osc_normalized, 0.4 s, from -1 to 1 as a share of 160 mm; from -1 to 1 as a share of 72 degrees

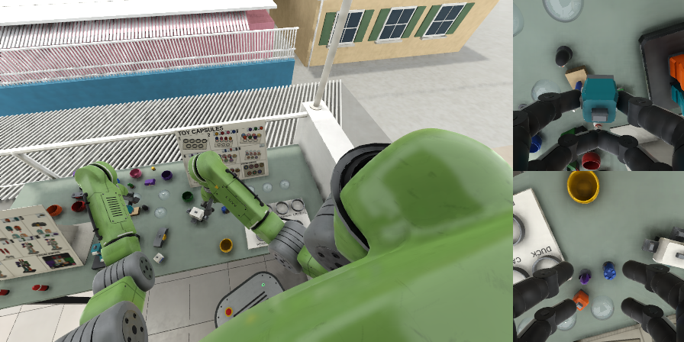R 417 -92 187, 0 0 -100, 65 76 0, 40, tips 19 -28 146, 18 28 146, -18 28 146, -18 -28 146. L 645 238 155, 20 21 -96, -74 68 0, 23, tips 18 19 146, 18 -20 146, -18 -5 142, -18 5 142. Base. Camera 85 -42 850, 48 -32 -82, -55 -84 0

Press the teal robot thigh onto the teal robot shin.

[0.022, 0.008, -0.008, 0.000, 0.003, 0.000, 0.36, 0.000, 0.000, 0.000, 0.000, 0.000, 0.000, 0.000, 0.000, 0.000, 0.000, 0.000, 0.000, 0.022, 0.007, -0.016, 0.000, 0.003, 0.000, 0.87, 0.000, 0.000, 0.000, 0.000, 0.000, 0.000, 0.000, 0.000, 0.000, 0.000, 0.000, 0.000, 0.008, 0.001, 0.000]
